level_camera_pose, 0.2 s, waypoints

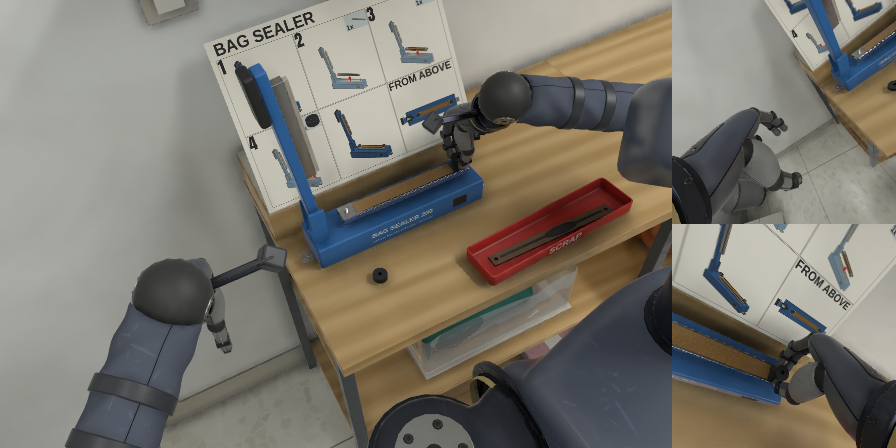R 130 720 776, -1 100 0, -27 0 96, 19, tips 15 31 124, 24 65 125, 6 64 124, -10 42 56, -22 41 51. L -237 627 411, 0 100 0, 41 0 -91, 70, tips 15 -5 124, 24 -89 125, 7 -89 125, -10 -40 66, -21 -39 60. Base. Camera 810, -9 74 66, 99 12 0
R532680444499600500473500596019t500500500i500500500m500500500r500500500l500500500 L441657353500600500541500409070t500500500i500500500m500500500r500500500l500500500 B500500500

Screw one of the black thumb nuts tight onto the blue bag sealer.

R532680444500600500465500594027t500497500i500504500m500504500r500499501l501498502 Li500501500m500501500l500500499
